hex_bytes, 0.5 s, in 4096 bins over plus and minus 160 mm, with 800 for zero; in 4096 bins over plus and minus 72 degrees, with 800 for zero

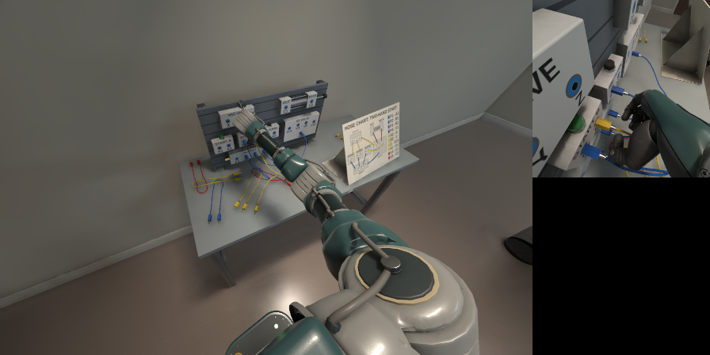R -48 520 680, -33 88 34, 89 18 42, 13, tips 17 27 106, 17 67 108, 6 44 74, -10 40 66, -21 40 59. Base. Head -33 48. Camera 1450, 0 75 67, 100 0 0

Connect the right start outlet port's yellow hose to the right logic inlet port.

7EB7CD6C5800800800DD1800800800800800800800800800800800800800800800800800800800800
